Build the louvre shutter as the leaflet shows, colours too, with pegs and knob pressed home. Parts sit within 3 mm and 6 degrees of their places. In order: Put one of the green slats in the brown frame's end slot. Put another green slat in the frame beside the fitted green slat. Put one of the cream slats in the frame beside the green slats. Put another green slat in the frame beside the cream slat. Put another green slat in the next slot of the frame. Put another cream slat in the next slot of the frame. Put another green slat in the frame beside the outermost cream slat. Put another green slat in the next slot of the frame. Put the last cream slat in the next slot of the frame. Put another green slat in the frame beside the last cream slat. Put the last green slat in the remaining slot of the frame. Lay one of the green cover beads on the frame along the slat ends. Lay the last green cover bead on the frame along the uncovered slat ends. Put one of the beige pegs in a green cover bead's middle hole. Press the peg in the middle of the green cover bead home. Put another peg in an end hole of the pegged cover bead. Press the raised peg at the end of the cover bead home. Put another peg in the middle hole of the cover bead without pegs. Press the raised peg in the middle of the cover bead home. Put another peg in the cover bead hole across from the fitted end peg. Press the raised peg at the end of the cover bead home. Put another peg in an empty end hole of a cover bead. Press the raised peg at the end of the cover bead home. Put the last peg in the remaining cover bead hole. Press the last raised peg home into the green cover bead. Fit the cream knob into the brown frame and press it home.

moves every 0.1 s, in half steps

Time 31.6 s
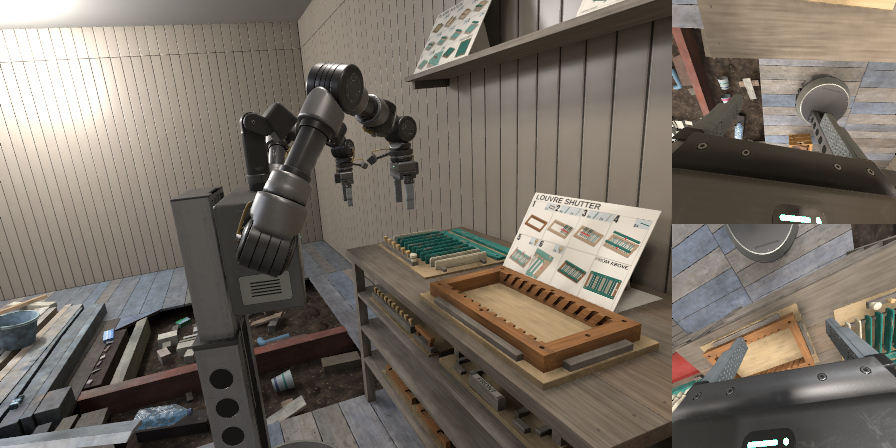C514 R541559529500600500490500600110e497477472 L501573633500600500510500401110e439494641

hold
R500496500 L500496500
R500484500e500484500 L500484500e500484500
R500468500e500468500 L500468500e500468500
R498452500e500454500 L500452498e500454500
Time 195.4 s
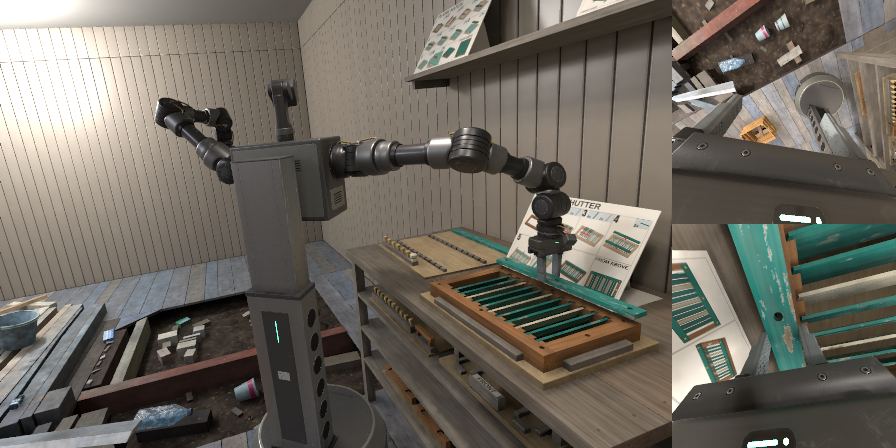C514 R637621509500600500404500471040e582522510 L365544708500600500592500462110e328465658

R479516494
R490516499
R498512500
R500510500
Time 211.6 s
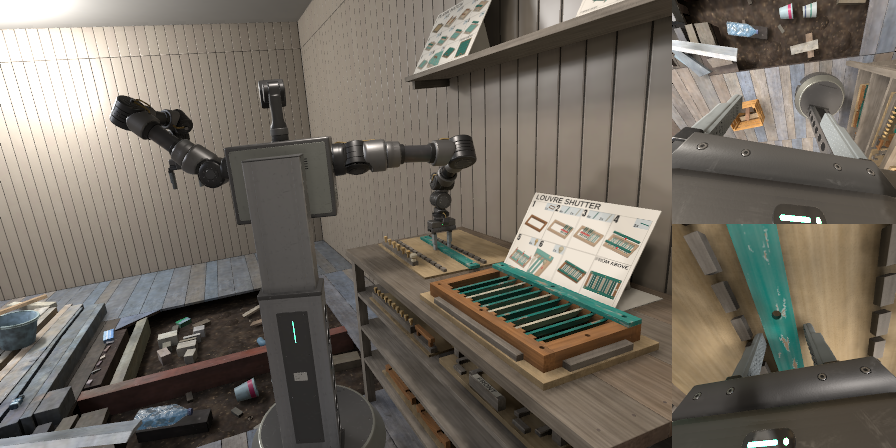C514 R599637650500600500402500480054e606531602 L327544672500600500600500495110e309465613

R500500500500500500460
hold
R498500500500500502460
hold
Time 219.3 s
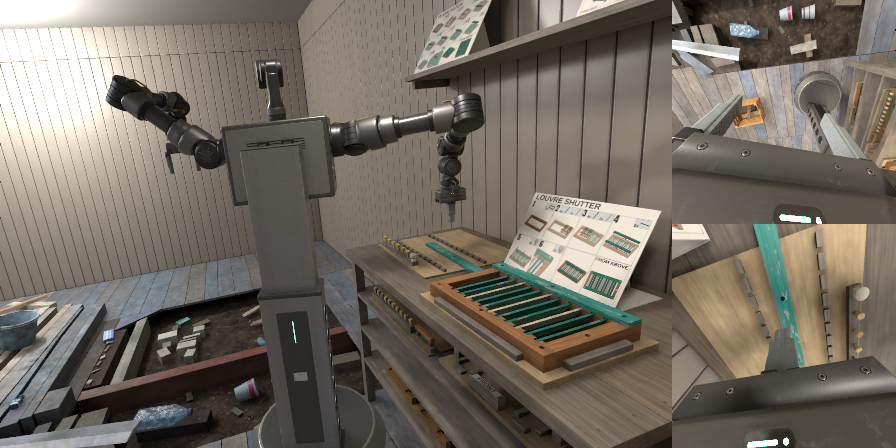C514 R601600620500600501402500480000e601498568 L327527673500600500600500495110e309448613

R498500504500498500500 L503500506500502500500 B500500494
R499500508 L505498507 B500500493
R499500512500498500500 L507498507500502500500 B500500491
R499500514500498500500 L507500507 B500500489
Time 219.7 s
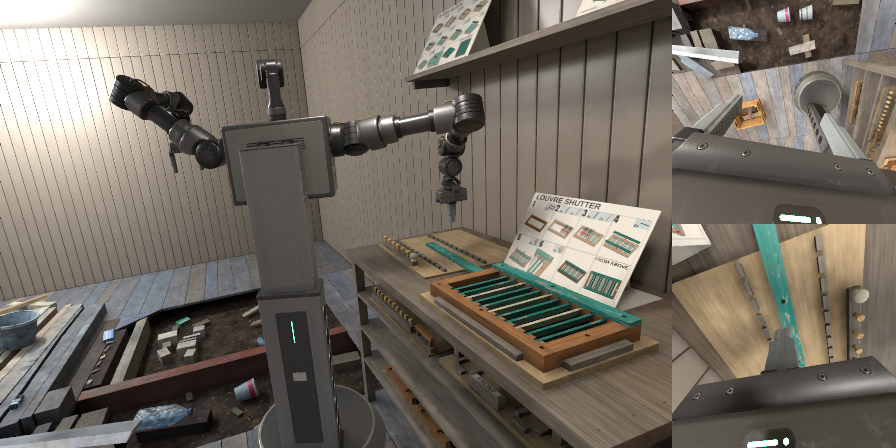C514 R601600618500600501402500481000e601498566 L330527676500600500600500492110e311447617

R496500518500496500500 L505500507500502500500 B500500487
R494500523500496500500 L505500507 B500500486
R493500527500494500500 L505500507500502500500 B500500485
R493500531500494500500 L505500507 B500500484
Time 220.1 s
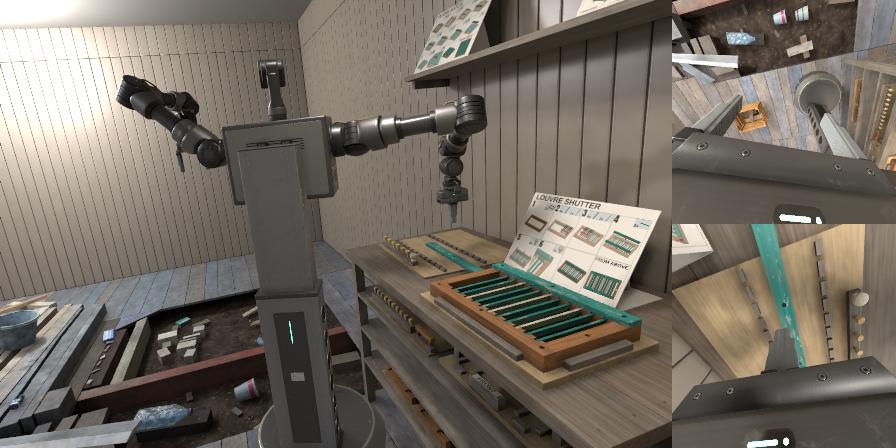C514 R602600616500600501402500482000e602499564 L335527683500600500599500486110e313446624

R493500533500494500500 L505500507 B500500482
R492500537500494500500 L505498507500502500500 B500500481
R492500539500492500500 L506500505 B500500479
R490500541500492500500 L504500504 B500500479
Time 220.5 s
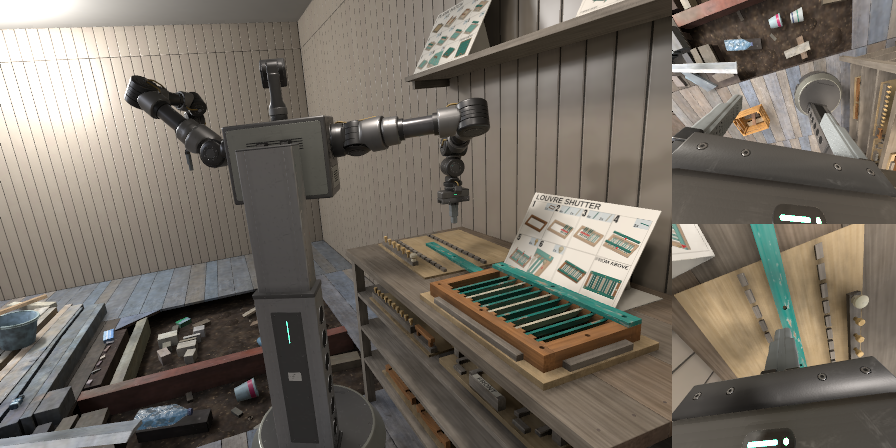C514 R602600614500600500401500483000e603502561 L342527690500600500598500480110e316446632

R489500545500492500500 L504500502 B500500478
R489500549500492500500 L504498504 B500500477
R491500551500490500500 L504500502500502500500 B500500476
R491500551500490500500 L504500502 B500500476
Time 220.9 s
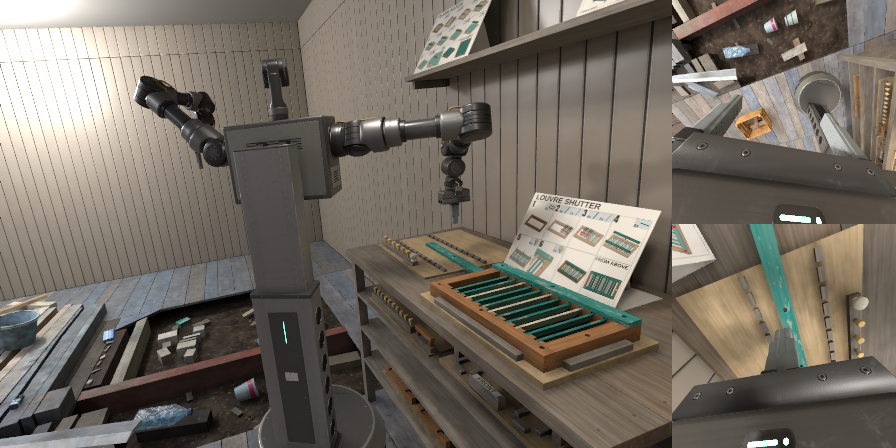C514 R603600613500600500401500484000e604505558 L350527697500600500596500473110e321446642

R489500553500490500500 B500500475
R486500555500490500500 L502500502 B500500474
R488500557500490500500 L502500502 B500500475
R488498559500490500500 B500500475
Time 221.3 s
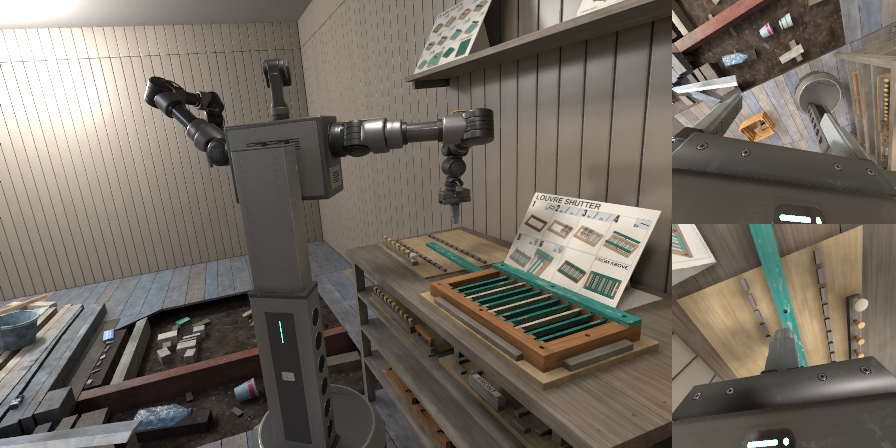C514 R603600612500600500401500485000e605509556 L360527704500600500594500465110e326445651

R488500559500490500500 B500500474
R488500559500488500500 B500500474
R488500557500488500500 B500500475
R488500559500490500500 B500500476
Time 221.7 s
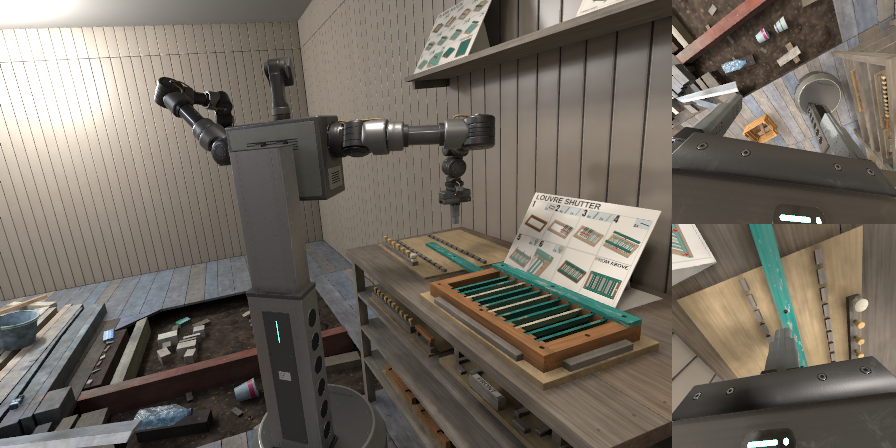C514 R603600612500600500401500484000e605513555 L368527710500600500591500459110e331445660

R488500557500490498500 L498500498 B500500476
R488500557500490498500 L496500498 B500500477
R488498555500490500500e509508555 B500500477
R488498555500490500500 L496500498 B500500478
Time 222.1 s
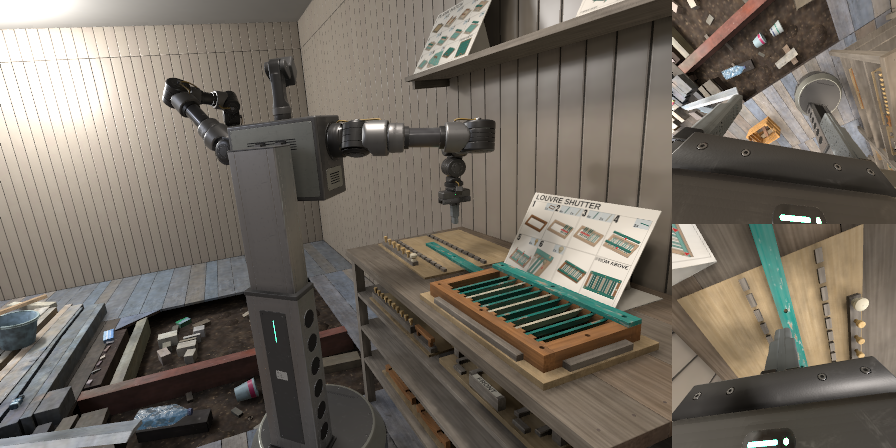C514 R603600613500600500401500485000e605517555 L377527715500600500588500452110e336446667

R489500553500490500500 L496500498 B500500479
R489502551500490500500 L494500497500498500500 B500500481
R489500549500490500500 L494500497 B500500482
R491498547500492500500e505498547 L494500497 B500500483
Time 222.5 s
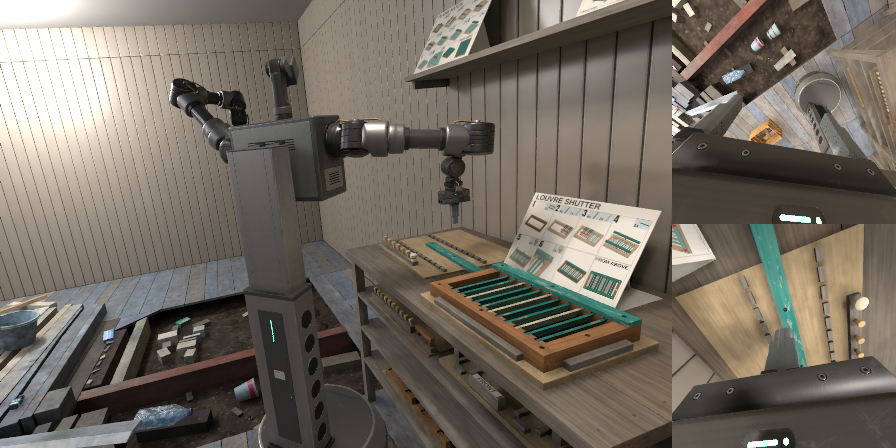C514 R603600614500600500401500484000e605518556 L383527718500600500586500449110e340446673

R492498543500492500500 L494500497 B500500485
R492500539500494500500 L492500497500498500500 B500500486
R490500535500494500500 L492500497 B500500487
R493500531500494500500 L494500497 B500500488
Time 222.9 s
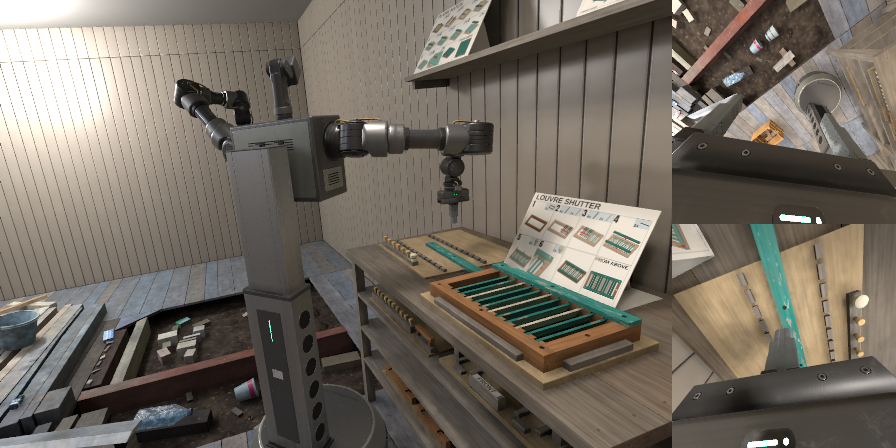C514 R602600615500600500401500483000e605518557 L388527720500600500584500446110e343446677

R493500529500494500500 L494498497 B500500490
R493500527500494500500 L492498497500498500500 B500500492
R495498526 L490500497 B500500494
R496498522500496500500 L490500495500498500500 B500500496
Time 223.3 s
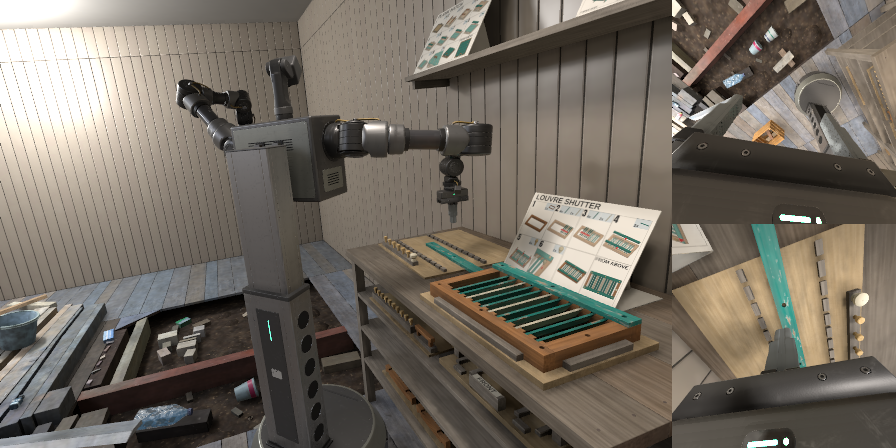C514 R602600617500600500402500482000e604519559 L390527721500600500583500445110e345447678

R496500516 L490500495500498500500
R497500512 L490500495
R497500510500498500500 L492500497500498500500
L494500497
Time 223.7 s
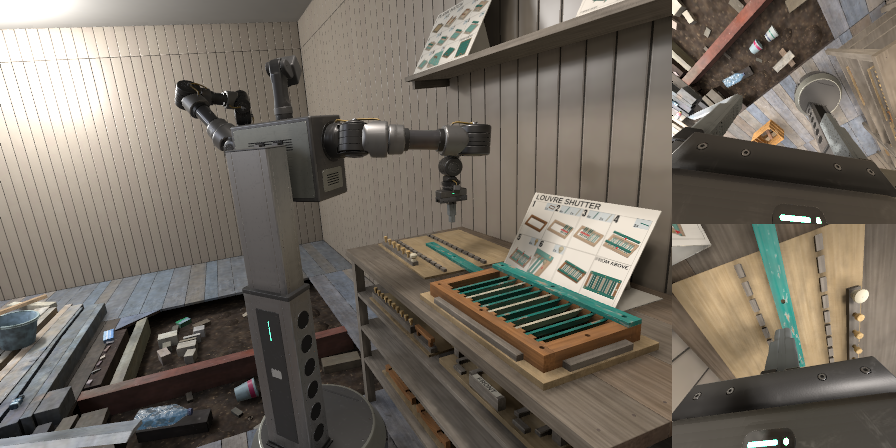C514 R601600619500600500402500481000e604519561 L388527721500600500584500445110e343447678

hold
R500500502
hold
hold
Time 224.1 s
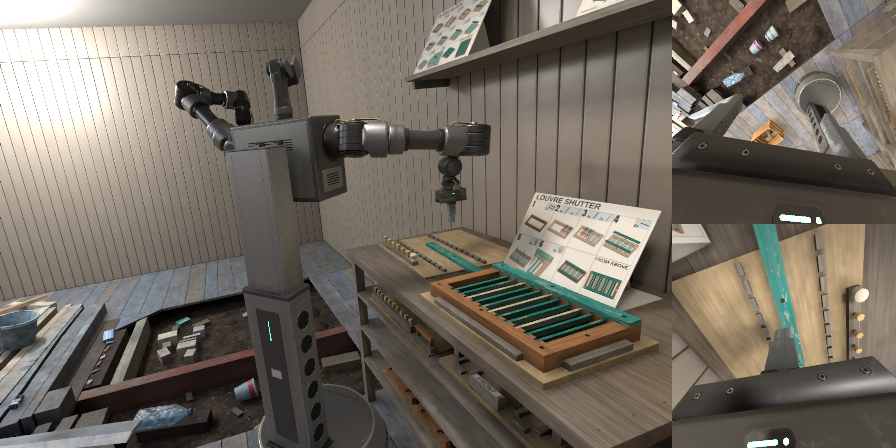C514 R601600619500600500402500481000e604519561 L388527720500600500584500446110e343447678

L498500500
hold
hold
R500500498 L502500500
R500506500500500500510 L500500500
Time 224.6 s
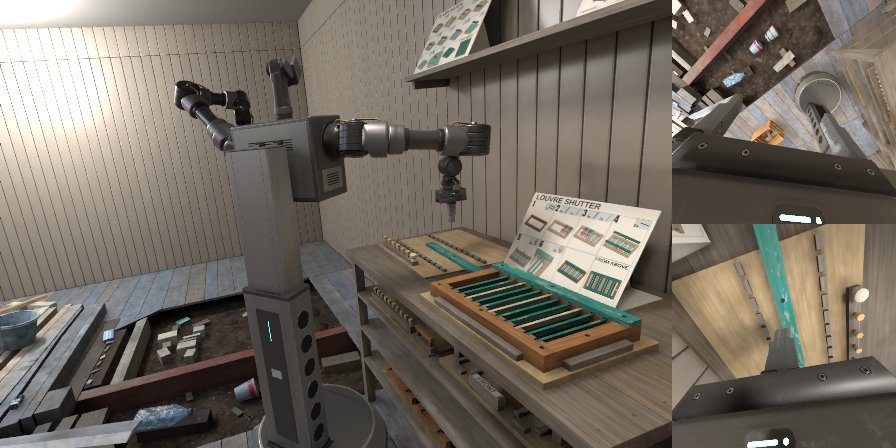C514 R601600619500600500402500481000e604519561 L388527720500600500584500446110e343448677

R500524500e500504504
R500546500500500500525e499504506
R500568500e499506508
R500582500500498500518e498516516
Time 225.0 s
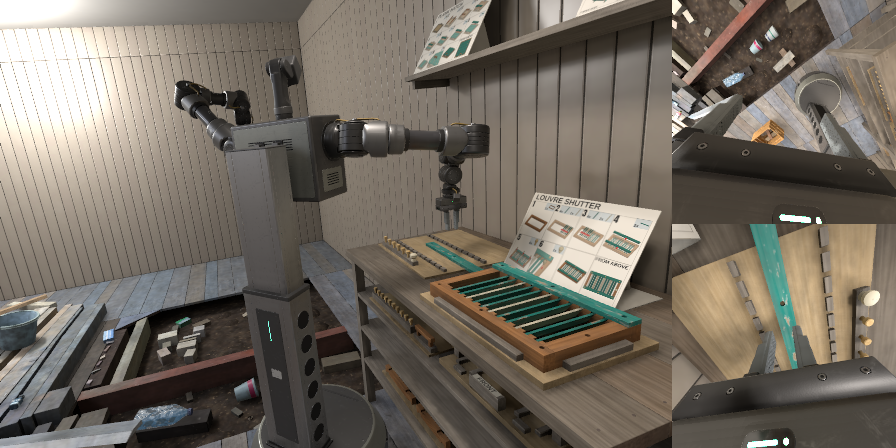C514 R601608619500600500402500481025e604520563 L388527720500600500584500446110e343447677

R500590500
R500586498500498500511
R500574498
R500556498502500498503
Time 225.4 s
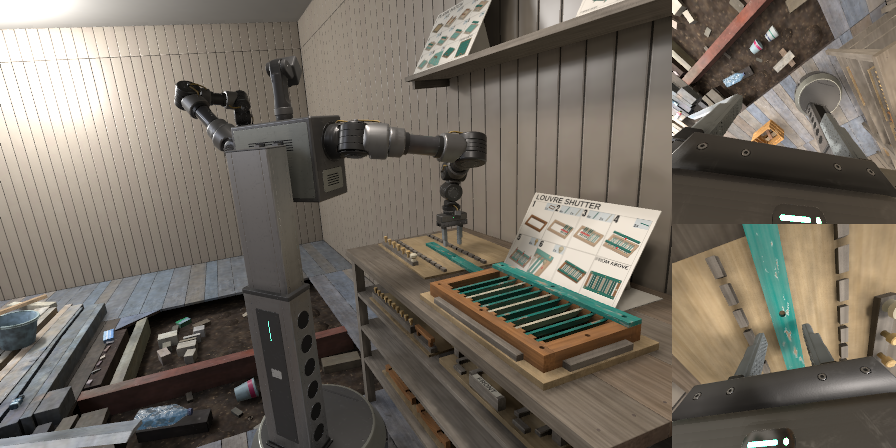C514 R601624619499600499402499479050e603527566 L388527720500600500584500446110e343448677

R500538500502500498500
R500522500
R500512500
R500506500
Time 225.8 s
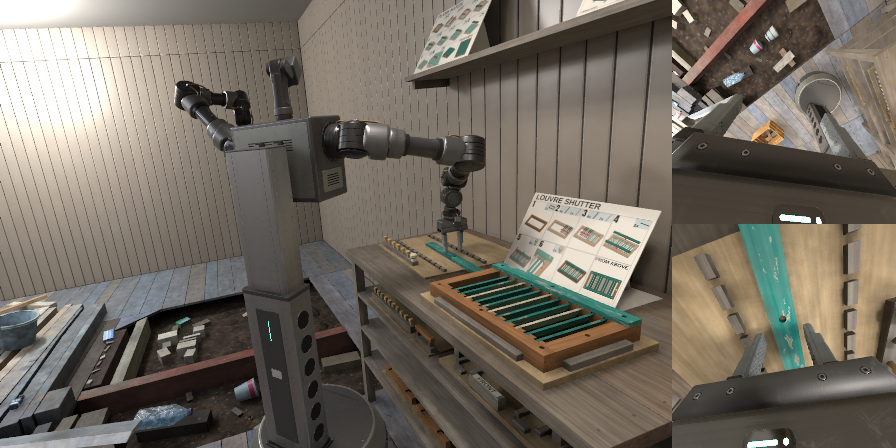C514 R601630619500600500402500479053e602530567 L388527720500600500584500446110e343448677

hold
hold
R500516500
R500534500
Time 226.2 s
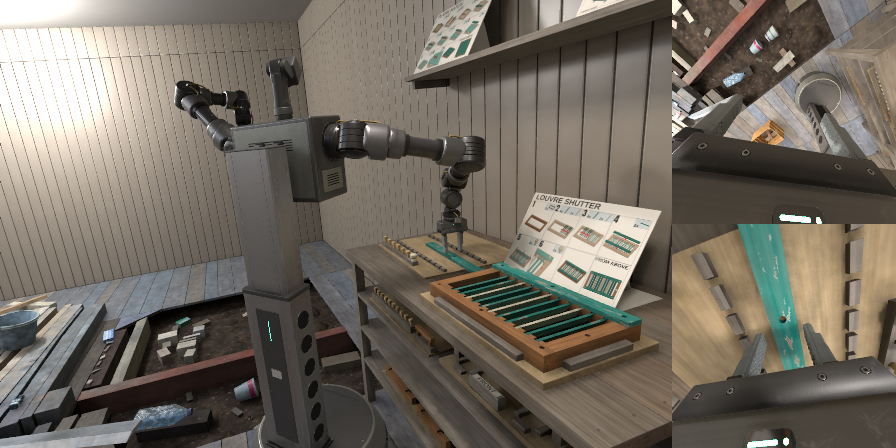C514 R601632619500600500402500479053e602531567 L388527720500600500584500446110e343448677

R498542498
R500532500
R500518500
hold
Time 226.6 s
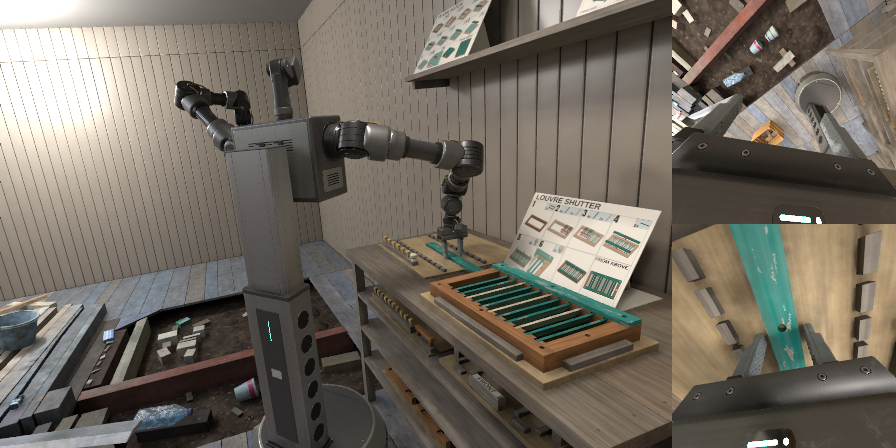C514 R601638619500600500402500479053e601534568 L388527720500600500584500446110e343448677

hold
R500500500500500500460
R500500500500500500460
R500500500500500500460
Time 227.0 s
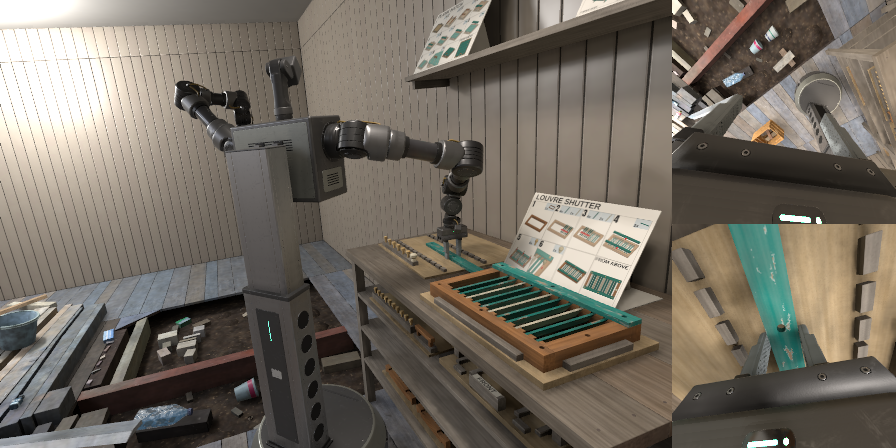C514 R601638619500600500402500479040e601534568 L388527720500600500584500446110e343448677

R500500500500500500460
R500496500
R500476500
R500452500
R500422498
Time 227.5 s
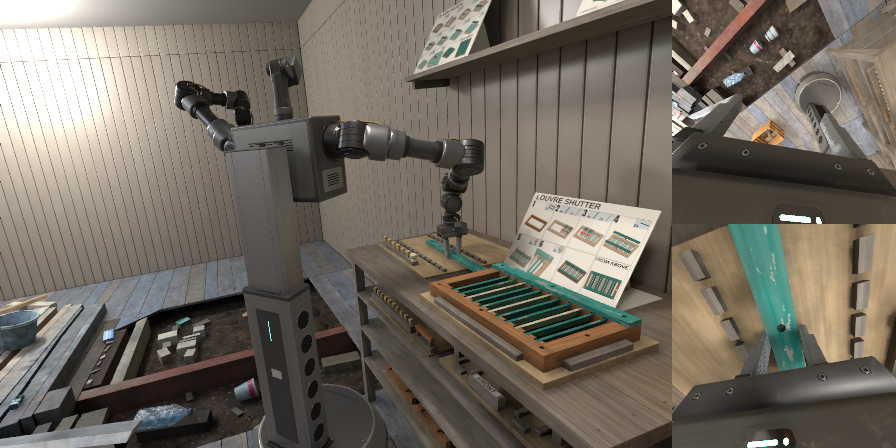C514 R601634619500600500402500479040e602532567 L388527720500600500584500446110e343448677

R499408490e511450471
R499416474e510450461
R497442451500498500500e505462446
R492472419e500474422
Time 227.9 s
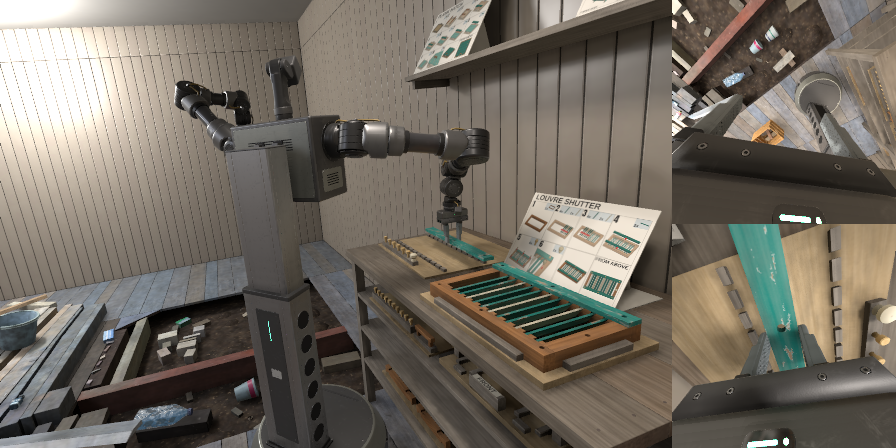C514 R601619615500600500402501479040e604524560 L388527721500600500584500446110e343448677

R492488397500498502500
R494498381
R494500375500498502500
R496500379500498500500
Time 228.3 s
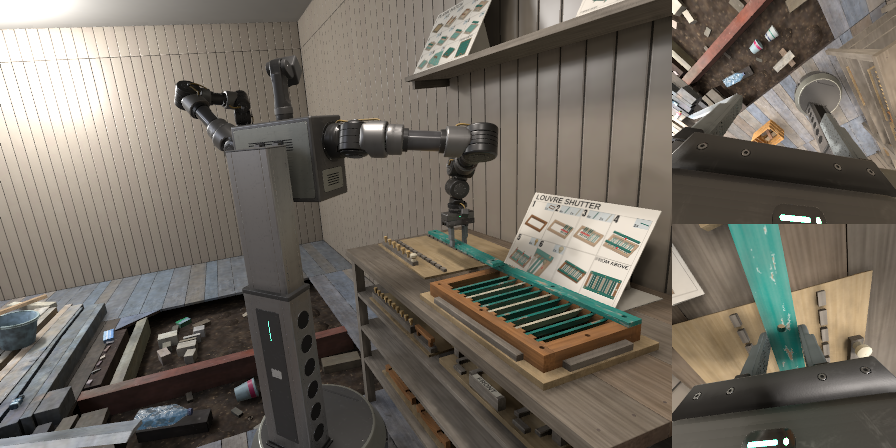C514 R600617596500600501402500478040e601520539 L388527720500600500584500446110e343448677

R500500377
R504498380498498500500
R504498380
R502498380500496500500
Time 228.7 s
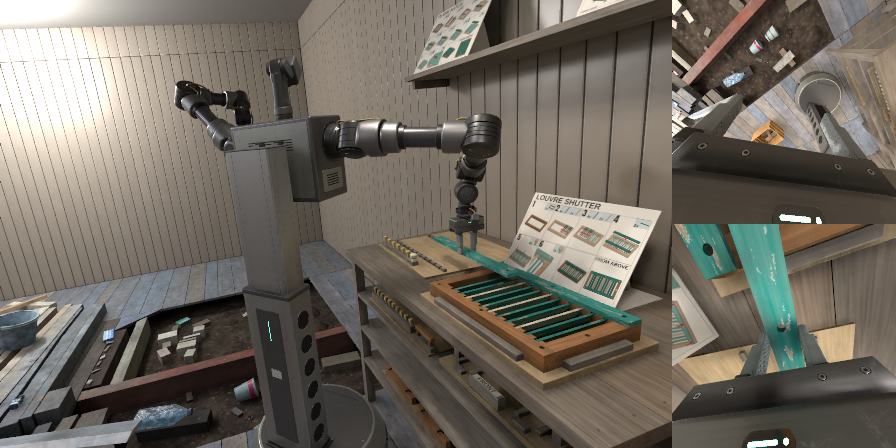C514 R601617570500600500403500476040e594514520 L388527720500600500584500446110e343448677

R498500377
R490498378500498500500
R484498378498498500500e445460426
R476498383e442462432
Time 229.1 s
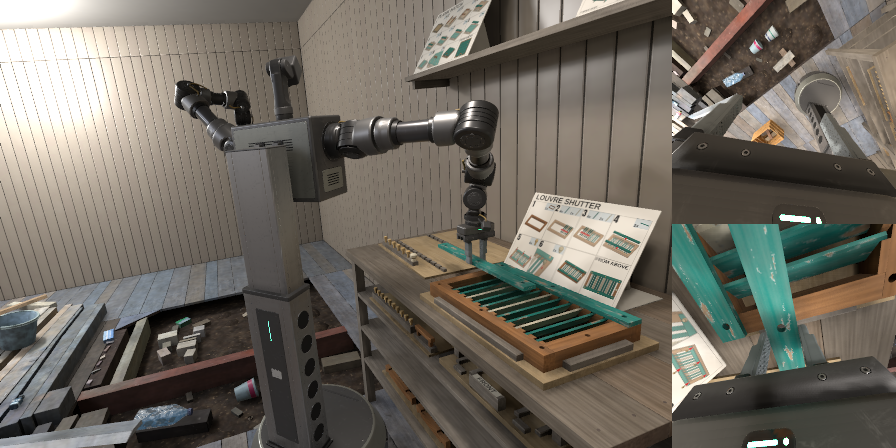C514 R600617549500600500403500474040e584506504 L388527720500600500584500446110e343448677

R471498385500498500500e440460436
R468498382500498500500e440458442
R470498382500496500500e437462445
R470498382
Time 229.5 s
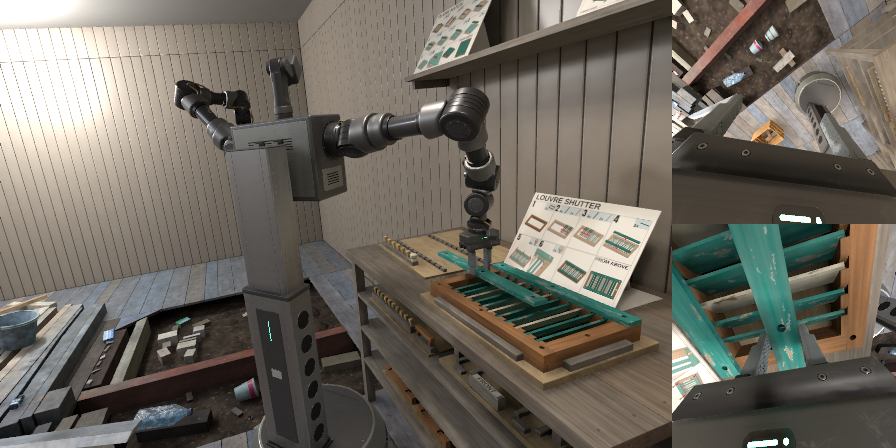C514 R594617524500600501404500472040e573498492 L388527720500600500584500446110e343447678

R472496383
R474494379498500500500
R476496383498498500500
R480498399e460486476
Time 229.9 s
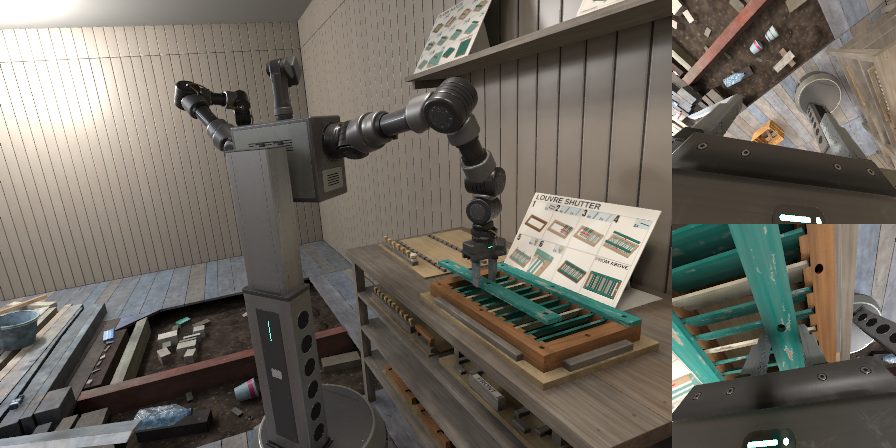C514 R589617501500600500404500471040e563493485 L388527720500600500584500446110e343448677

R484504420
R491510451
R495512473
R499508490
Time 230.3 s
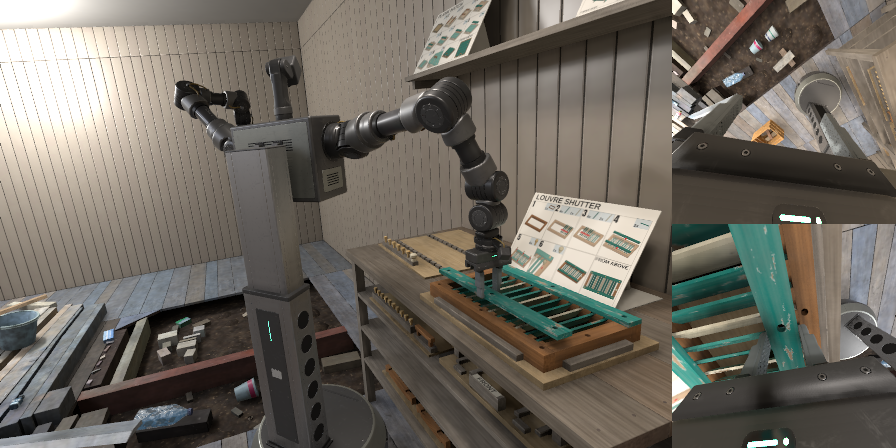C514 R587618490500600500404500470040e559493483 L388527720500600500584500446110e343448677

R500506498
hold
hold
hold
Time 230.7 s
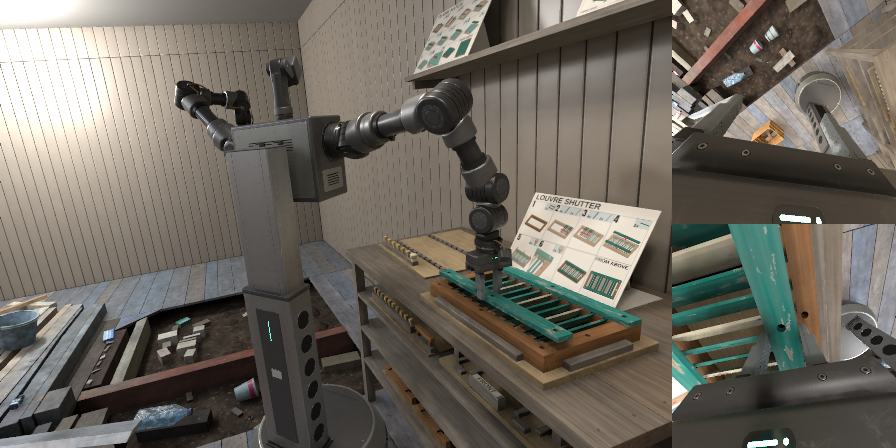C514 R587619489500600500404500470040e560493483 L388527720500600500584500446110e343448677

R482502496
R465508492
R457514490
R463516492
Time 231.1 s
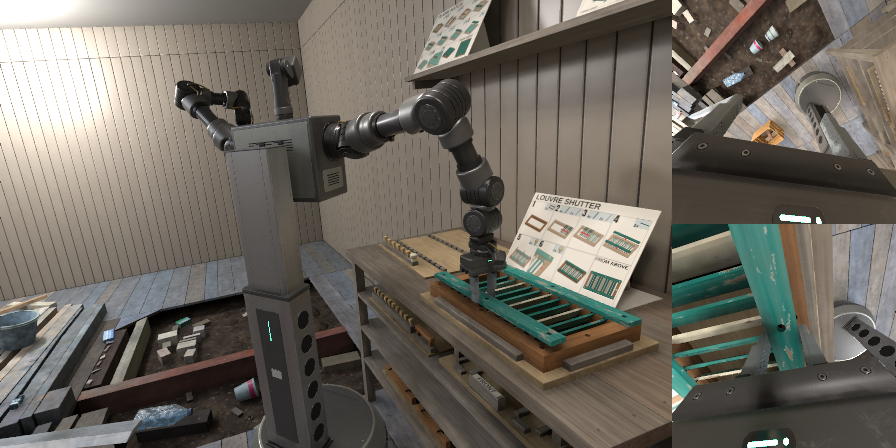C514 R582621488500600500404500470040e557494482 L388527720500600500584500446110e343448677

R475516493
R488514499
R496512500
R500510500
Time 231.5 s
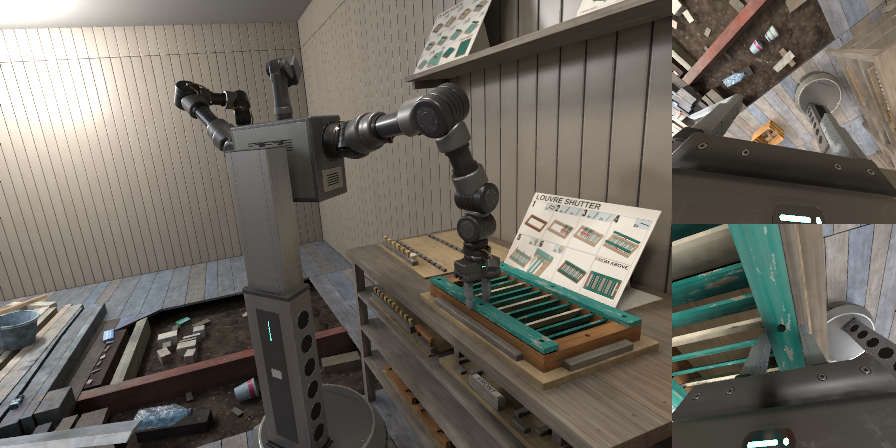C514 R578624487500600500404500470040e557496481 L388527720500600500584500446110e343448677

hold
hold
hold
hold
